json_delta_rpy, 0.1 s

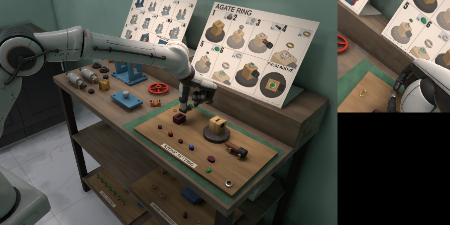R 700 -353 44, -1 2 -100, 97 -23 -1, 13, tips 25 41 155, 25 88 156, 9 63 92, -15 60 81, -31 58 74. Camera -127 -764 641, 70 44 -55, 53 -85 0

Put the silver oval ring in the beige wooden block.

{"arm": {"position": {"x": 0.7, "y": -0.1, "z": -1.1}, "rotation": {"roll": -0.3, "pitch": 0.4, "yaw": -4.3}, "grip": 0.00}}
